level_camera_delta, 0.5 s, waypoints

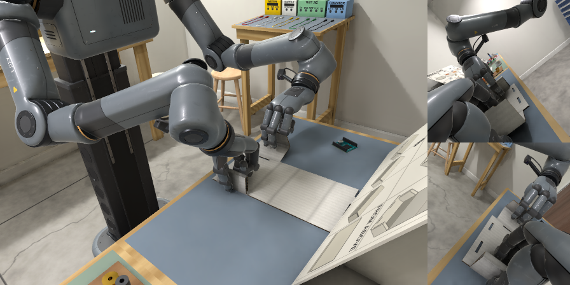R 9 400 508, 0 100 0, 65 -1 76, 19, tips 16 27 124, 25 61 123, 6 64 124, -13 41 65. L 111 389 628, -24 92 -30, 60 39 70, 22, tips 17 -27 124, 25 -66 124, 6 -65 124, -13 -40 68. Base. Camera 418, -4 52 85, 100 8 0

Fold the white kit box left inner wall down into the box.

R500506500499500500501t500502499i500504501m500501500r500500501 L506500492500500500495t500496499i500500500m500500500r500500499
